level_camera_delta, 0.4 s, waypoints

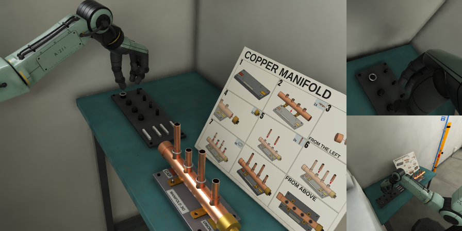R -135 529 1020, 0 100 -1, 61 1 79, 32, tips 20 31 149, 30 81 150, 8 81 150, -13 49 79. Base. Camera 641, 0 54 84, 100 0 0

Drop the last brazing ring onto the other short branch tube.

R469541570501500500501t500501500m500499500r500500500 B500500500
